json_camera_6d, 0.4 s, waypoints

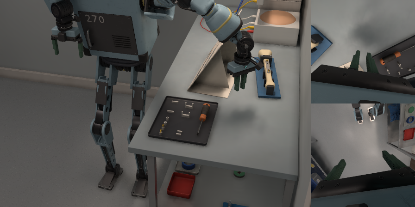R -388 -225 1903, 2 83 55, 96 14 -26, 110. L 353 -70 1787, 3 83 56, -88 29 -38, 20. Base. Camera 1060, -2 -83 -55
{"right": {"position": [-0.388, -0.225, 1.903], "rotation": [0.295, -0.534, 0.792, 0.955, 0.145, -0.258], "gripper": 0.110}, "left": {"position": [0.353, -0.070, 1.787], "rotation": [0.481, 0.477, -0.735, -0.876, 0.291, -0.384], "gripper": 0.020}, "base": [0.000, 0.000, 0.000]}

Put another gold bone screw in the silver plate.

{"right": {"position": [-0.387, -0.226, 1.903], "rotation": [0.295, -0.534, 0.792, 0.955, 0.144, -0.258], "gripper": 0.110}, "left": {"position": [0.256, -0.037, 1.741], "rotation": [0.840, 0.284, -0.463, -0.542, 0.484, -0.687], "gripper": 0.020}, "base": [0.000, 0.000, 0.000]}
